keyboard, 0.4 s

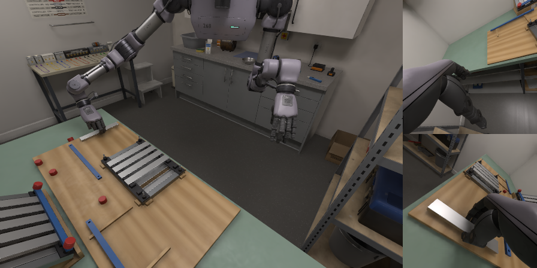R -525 605 841, 0 100 0, 74 0 -67, 27, tips 15 25 124, 22 67 125, 5 67 125, -11 40 64, -27 37 58. L 282 421 600, 0 100 0, 20 0 98, 96, tips 15 12 123, 26 -105 124, 5 -106 125, -16 -106 122, -40 -102 103. Base. Camera 634, 1 60 80, 100 -2 0

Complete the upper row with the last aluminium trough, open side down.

R> d11 r56 s11 x15 index 0 -1 0 ring 0 0 -4 little 0 0 -3
